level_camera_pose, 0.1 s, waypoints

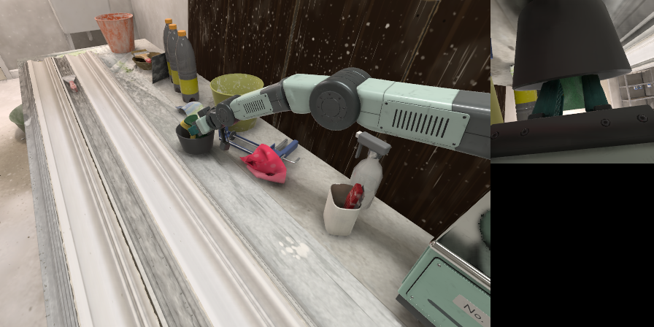R -171 504 804, -60 60 52, -66 0 -75, 28. Camera 1288, 0 63 77, 100 0 0
R457626451440560552434500425028

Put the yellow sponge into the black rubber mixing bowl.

R457626451441561552434500425025
